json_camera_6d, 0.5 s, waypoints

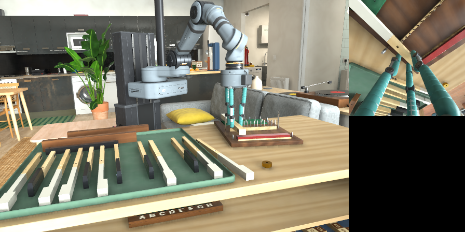R 225 25 980, 3 98 18, 100 -4 1, 34. Base. Camera 303, -4 -98 -21
{"arm": {"position": [0.225, 0.025, 0.980], "rotation": [-0.021, -0.177, 0.984, 0.999, -0.035, 0.015], "gripper": 0.034}, "base": [0.000, 0.000, 0.000]}

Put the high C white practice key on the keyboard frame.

{"arm": {"position": [0.226, 0.030, 0.981], "rotation": [-0.022, -0.196, 0.980, 0.999, -0.040, 0.015], "gripper": 0.026}, "base": [0.000, 0.000, 0.000]}
